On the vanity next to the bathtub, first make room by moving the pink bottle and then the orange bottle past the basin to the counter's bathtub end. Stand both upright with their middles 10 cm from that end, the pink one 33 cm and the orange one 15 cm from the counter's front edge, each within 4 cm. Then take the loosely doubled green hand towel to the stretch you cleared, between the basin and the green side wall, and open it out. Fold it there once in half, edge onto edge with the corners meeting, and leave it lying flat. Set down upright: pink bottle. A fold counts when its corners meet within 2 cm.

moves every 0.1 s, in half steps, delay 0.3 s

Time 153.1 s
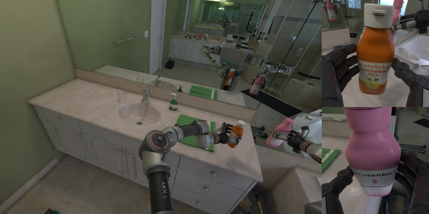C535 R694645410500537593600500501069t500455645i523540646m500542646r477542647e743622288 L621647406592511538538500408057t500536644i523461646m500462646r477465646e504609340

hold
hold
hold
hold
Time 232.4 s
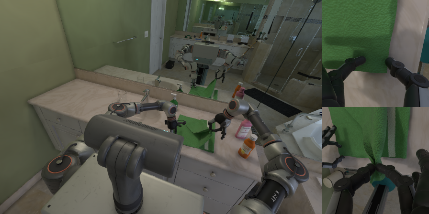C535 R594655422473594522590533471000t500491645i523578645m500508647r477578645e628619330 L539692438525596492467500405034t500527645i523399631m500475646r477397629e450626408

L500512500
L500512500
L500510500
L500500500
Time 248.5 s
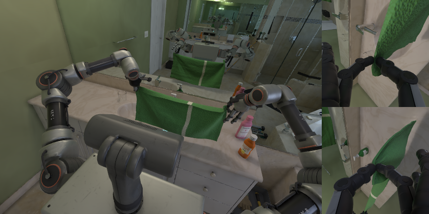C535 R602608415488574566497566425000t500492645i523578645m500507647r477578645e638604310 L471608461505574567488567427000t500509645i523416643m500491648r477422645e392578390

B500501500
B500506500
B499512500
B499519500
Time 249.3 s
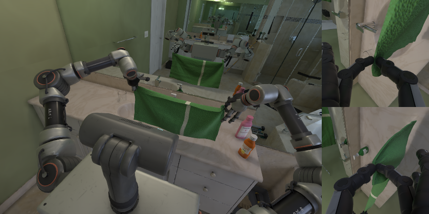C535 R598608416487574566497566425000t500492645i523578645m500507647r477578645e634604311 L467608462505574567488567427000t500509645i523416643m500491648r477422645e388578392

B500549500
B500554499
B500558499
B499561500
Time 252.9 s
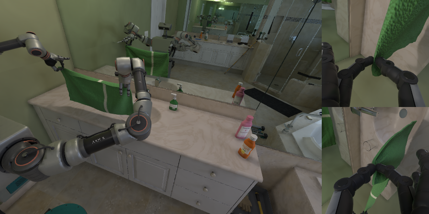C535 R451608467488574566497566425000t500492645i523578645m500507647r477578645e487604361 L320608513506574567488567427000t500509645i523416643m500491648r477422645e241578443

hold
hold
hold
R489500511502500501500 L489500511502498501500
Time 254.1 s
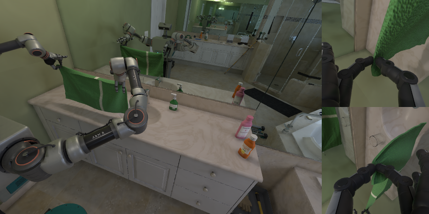C535 R439609480486569571496571430000t500492645i523578645m500507647r477578645e481604373 L308609526501569572490572431000t500509645i523416643m500491648r477422645e237582443

R432506574514500503500 L432506574516492504500e495512502
R430506573514500501500 L432504574516492504500e498514506
R430506573514502501500 L432504574514492503500e502516507
R432506574514500501500 L432506574514492503500
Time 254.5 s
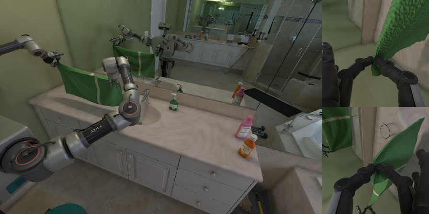C535 R421610499485561578494578438000t500492645i523578645m500507647r477578645e468605389 L291610545494561579491578438000t500509645i523416643m500491648r477422645e234587443

R432506574514500503500 L432506574514492503500
R432506574514500503500 L434506575516494504500
R432506574514500501500 L434506575516494504500
R435508571514502501500 L435508571514492503500
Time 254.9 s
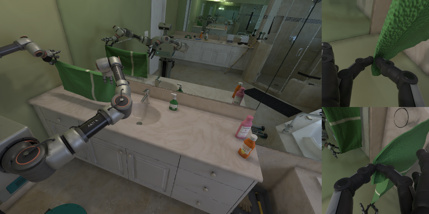C535 R408611514484554583493583444000t500492645i523578645m500507647r477578645e458606398 L277611560488554583493583445000t500509645i523416643m500491648r477422645e235590445

R440516565512502503500 L440516565512494503500
R455536549508500501500 L455536549507496503500
R471558529 L471558529
R484574502498498495500 L484572502497498503500
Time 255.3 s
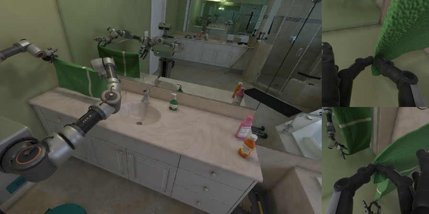C535 R393613531483546587492587452000t500492645i523578645m500507647r477578645e441607409 L262613577482546587493588452000t500509645i523416643m500491648r477422645e240595450

R489580474491496490500 L488578476488498504500
R485576451484492485500 L484574453481496505500
R477568437482488480500 L479568438476496508500
R478566431481486477500e528502489 L478566431472496506500
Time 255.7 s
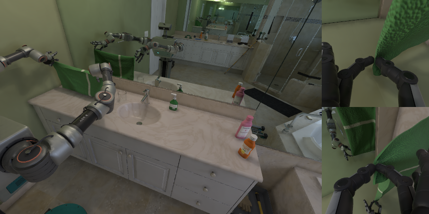C535 R385625537483545588493588454000t500492645i523578645m500507647r477578645e433613413 L254625583480545587492588453000t500509645i523416643m500491648r477422645e242601452

R476568430478486479500e521500491 L476568430471496508500
R476568430478486479500e516498491 L476568430471496508500
R478568431479486477500 L477566433469496507500e474502483
R479558438478484479500 L479558438472496506500
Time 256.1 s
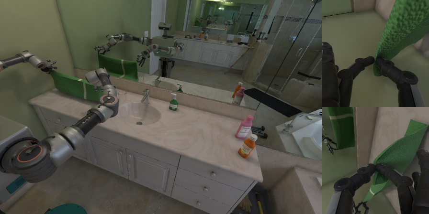C535 R380641524483557580509582444000t500492645i523578645m500507647r477578645e439616411 L250641571475558578490578439000t500509645i523416643m500491648r477422645e233603448

R481550445478482480500 L482550443474496505500
R484542453478478480500 L484544453477498504500
R486534460477476482500 L488536461481498505500
R486530464477476482500 L489532463481498505500
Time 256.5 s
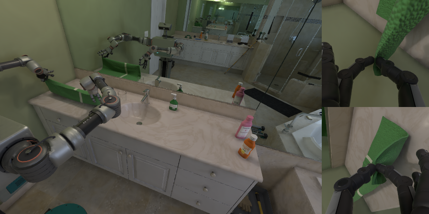C535 R375658508486572567531568434000t500492645i523578645m500506647r477578645e442616410 L244657554469572562487562422000t500509645i523416643m500491648r477422645e225605443

R487528467479476483500 L488528465481500503500
R489528468478474485500 L488528465481500503500
R487528467478474485500 L488528465483498504500
R487528467479476483500 L487528467483498504500
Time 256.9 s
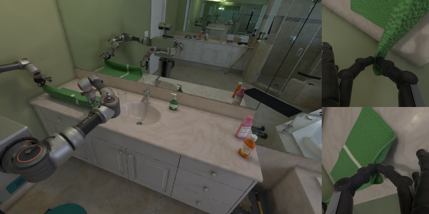C535 R372665499486583554549553431000t500492645i523578645m500506647r477578645e440617411 L241665546465578552486551415000t500509645i523416643m500491648r477422645e223606442

R490530466479476483500 L487530467483500504500
R487530467481474484500 L488530465484500502500
R487528467481476484500m500462471 L488530465484498502500
R486530469480478486500m500462470 L488530470483498504500
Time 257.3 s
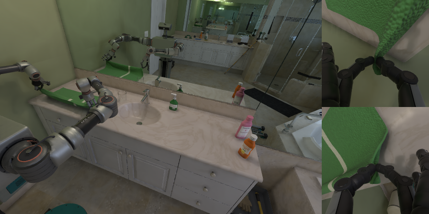C535 R369672491488593535570533437000t500493645i523578645m500506647r477578645e435618413 L238672537463583541485538409000t500509645i523416643m500491647r477422645e221608441

R489532474482480486500 L491532475483500504500
R493536486487484490500 L495538485484500502500
R497542497491490494500 L500542496485500500500
R501546503 L502544505487500499500
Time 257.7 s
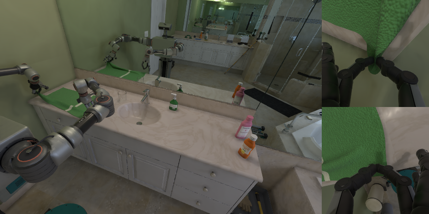C535 R366678484494598521582517446000t500495644i523578645m500504646r477578645e430619414 L236678530460586531485528405000t500509645i523416643m500491647r477422645e220609440

R505542509t500524485i500497501m500464473r500497501 L505542510490500498500
R503532508t500518489i500494502m500471481r500493503 L503530508492500499500
R500520504t500512493i500493503m500480488r500493503 L502518505
R501508503t500505496i500493503m500489494r500493503 L501510503
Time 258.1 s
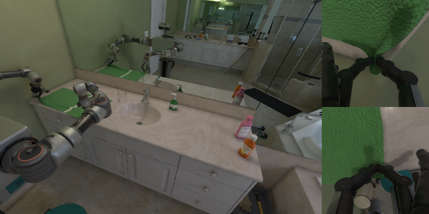C535 R366687482497599513587509452000t500495644i523578645m500505646r477578645e426624416 L235687528460589522485517403000t500509645i523416643m500492647r477422645e224612444

R500502500t500499499i500495502m500498499
Rt500499499i500506497m500499499r500506497
Ri500513494r500513494
Ri500516493r500516493
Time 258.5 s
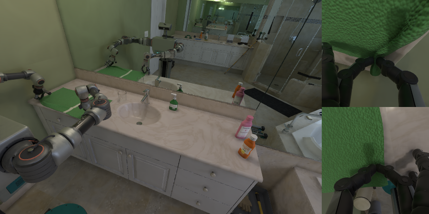C535 R366692483497599513587509452000t500493644i523570648m500506646r477570648e425626416 L235692529460590518485513402000t500509645i523416643m500492647r477422645e227615446

Ri500513494r500513494
Ri500508495r500509496
Ri500505497r500505497
Rt500501500r500503498 Lt500472483i500495497m500542469r500499500
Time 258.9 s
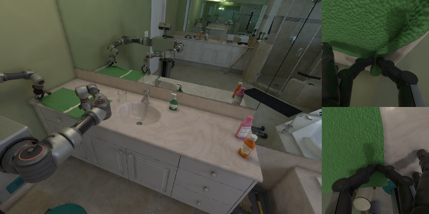C535 R366692483497599513587509452000t500491644i523581644m500507646r477581644e425626416 L236692529460590518485513402000t500509645i523416643m500492647r477422645e227615446

Rt500494500i500506496m500506500r500505496 Lt500485490i500488492m500527482r500492496
Rt500484501i500510493m500516501r500510492 Lt500505498i500484488m500500496r500483491
Rt500480501i500512491m500520501r500512491 Lt500517500i500489491m500484499r500482489
Ri500509493 Lt500519501m500481500r500486490
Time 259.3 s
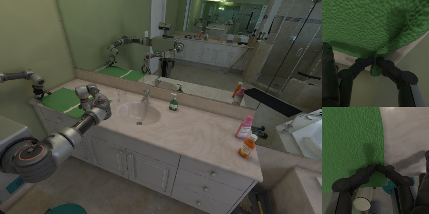C535 R366692483497599513587509452000t500491644i523589639m500507646r477589639e425626416 L236692529460590518485513402000t500509645i523416643m500492647r477422645e227615446

Rt500491500 Lt500517501m500482501r500494495
Rm500503500 Lt500507501i500495496m500493501
Rt500499500 Lt500502500
Lt500499500m500501500r500496496
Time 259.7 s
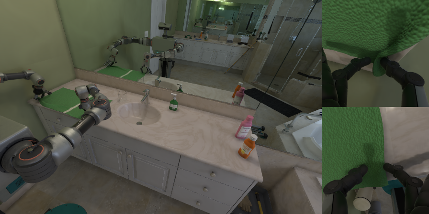C535 R366692483497599513587509452031t500475645i523601631m500524647r477602630e425626416 L235692529460590518485513402022t500521645i523406636m500481646r477405635e227615446

Rm500499499 L500500500498502499500i500496497m500501500
R502500501t500501500 Li500496497m500501500
Li500496496r500497497
R501500503501500498500 Li500497497
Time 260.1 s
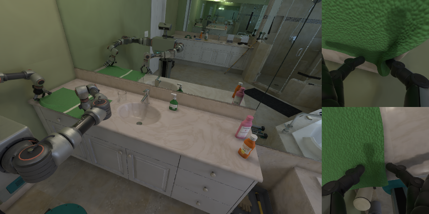C535 R366692483497599513587509452038t500472645i523602630m500527647r477603629e425626416 L236692529460590518485513402037t500528645i523403634m500473647r477403634e227615446

Li500496497
R503500499 L500500500499500502500
R508500497 L500496500i500497497r500495496
R517500494 L501490498
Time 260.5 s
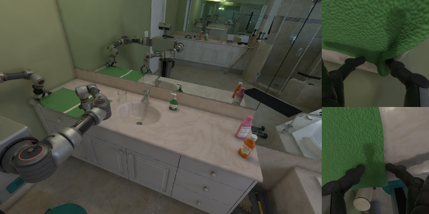C535 R366692483498599514587509452036t500472645i523602630m500526646r477603629e425626416 L236692529461590518484512402035t500527645i523401632m500474647r477405635e227615446

R534500490 L501482496
R547500484 L501474496r500496496
R550500481500498500500 L502472494r500496497
R541496484500486500500 L502474494
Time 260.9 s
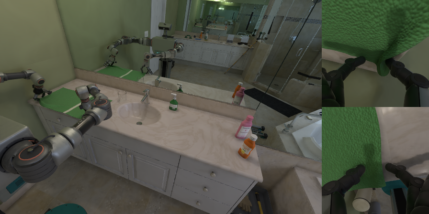C535 R368692483498599514587508452036t500472645i523602630m500526646r477603629e427626415 L236691529460590518484512402035t500527645i523398629m500474647r477402634e227614446

R518488492501462498500 L501478496
R498480499503440497500 L503482499
R486474503503428497500 L503486499
R480470503503420497500 L503486497
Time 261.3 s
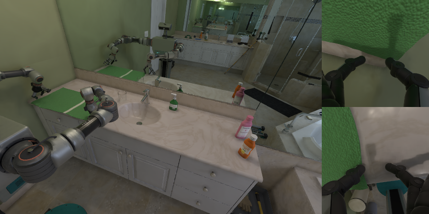C535 R379692479497599514591509460036t500472645i523602630m500526646r477603629e438625411 L236685528460590518484512402035t500527645i523397629m500474647r477399630e225612445

R479470505503418497500 L505486498
R479472505503418497500 L505486498e504488501
R476472506505416498500 L504486500
R476470506505416498500 L506484500
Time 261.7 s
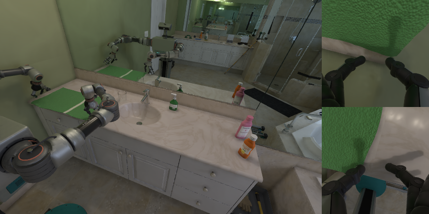C535 R376686479492599514599507509036t500472645i523602630m500526646r477603629e438624411 L237682528460590518484512402035t500527645i523397629m500474647r477398629e225611444

R479472505506418496500 L505486498
R481474505506424496500 L503486497
R483478504503438497500 L503488499
R488484502501458498500 L502494501
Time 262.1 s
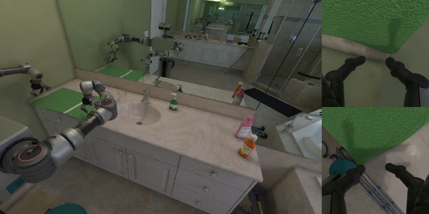C535 R371680480486598510574503567036t500472645i523602630m500526646r477603629e435623413 L238679527460590518484512402035t500527645i523397629m500474647r477398629e225608444

R493494502500480500500 L502498501
R499500502
hold
hold
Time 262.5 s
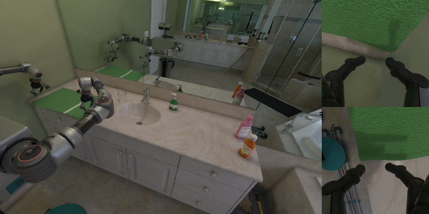C535 R367675481484599506535500594036t500472645i523602630m500526646r477603629e430621414 L239676527460590518484512402035t500527645i523397629m500474647r477398629e225608444

hold
hold
hold
hold
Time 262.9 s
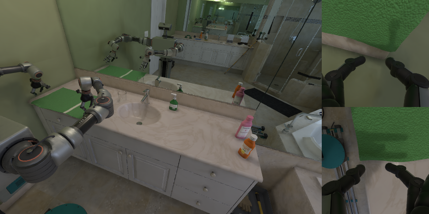C535 R367675481484599506533500594036t500472645i523602630m500526646r477603629e430621415 L239676527460590518484512402035t500527645i523397629m500474647r477398629e225607444

hold
hold
hold
hold
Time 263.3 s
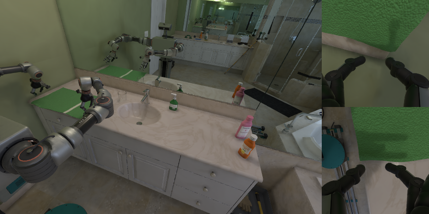C535 R367675481484599506533500594036t500472645i523602630m500526646r477603629e430621415 L239676527460590518484512402035t500527645i523397629m500474647r477398629e225608444

hold
hold
hold
hold
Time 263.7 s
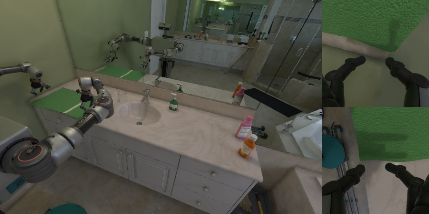C535 R367675481484599506533500594036t500472645i523602630m500526646r477603629e430621415 L239676527460590518484512402035t500527645i523397629m500474647r477398629e225608444

hold
hold
hold
hold
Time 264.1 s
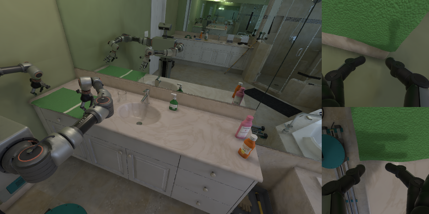C535 R367675481484599506533500594036t500472645i523602630m500526646r477603629e430621415 L239676527460590518484512402035t500527645i523397629m500474647r477398629e225608444

hold
hold
hold
hold
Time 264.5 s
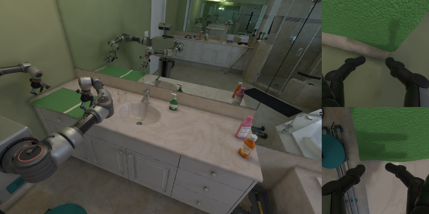C535 R367675481484599506533500594036t500472645i523602630m500526646r477603629e430621415 L239676527460590518484512402035t500527645i523397629m500474647r477398629e225608444

hold
hold
hold
hold
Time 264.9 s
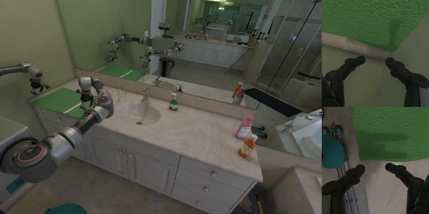C535 R367675481484599506533500594036t500472645i523602630m500526646r477603629e430621415 L239676527460590518484512402035t500527645i523397629m500474647r477398629e225608444

hold
hold
hold
hold
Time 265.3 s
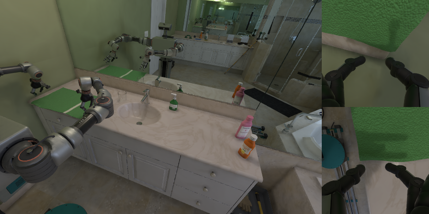C535 R367675481484599506533500594036t500472645i523602630m500526646r477603629e430621415 L239676527460590518484512402035t500527645i523397629m500474647r477398629e225608444

hold
hold
hold
hold
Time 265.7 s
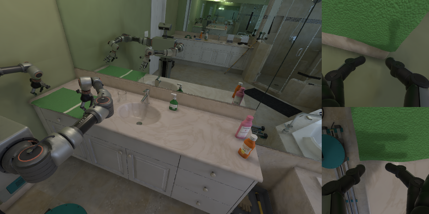C535 R367675481484599506533500594036t500472645i523602630m500526646r477603629e430621415 L239676527460590518484512402035t500527645i523397629m500474647r477398629e225608444

hold
hold
hold
hold
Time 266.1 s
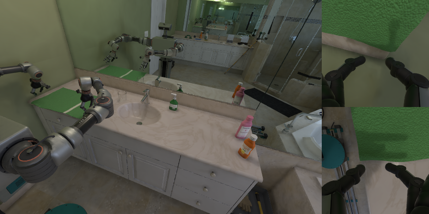C535 R367675481484599506533500594036t500472645i523602630m500526646r477603629e430621415 L239676527460590518484512402035t500527645i523397629m500474647r477398629e225608444

hold
hold
hold
hold
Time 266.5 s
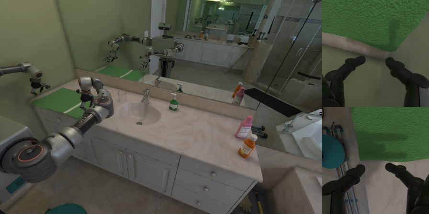C535 R367675481484599506533500594036t500472645i523602630m500526646r477603629e430621415 L239676527460590518484512402035t500527645i523397629m500474647r477398629e225608444

hold
hold
hold
hold
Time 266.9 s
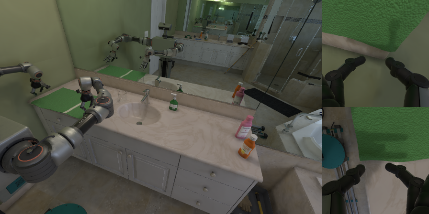C535 R367675481484599506533500594036t500472645i523602630m500526646r477603629e430621415 L239676527460590518484512402035t500527645i523397629m500474647r477398629e225608444

hold
hold
hold
hold
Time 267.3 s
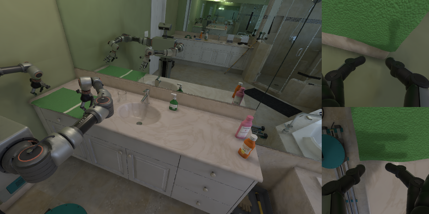C535 R367675481484599506533500594036t500472645i523602630m500526646r477603629e430621415 L239676527460590518484512402035t500527645i523397629m500474647r477398629e225608444

hold
hold
hold
hold
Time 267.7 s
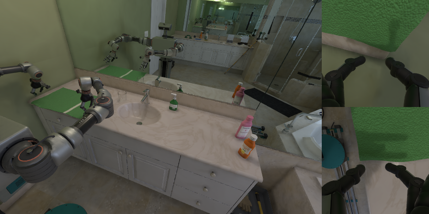C535 R367675481484599506533500594036t500472645i523602630m500526646r477603629e430621415 L239676527460590518484512402035t500527645i523397629m500474647r477398629e225608444

hold
hold
hold
hold
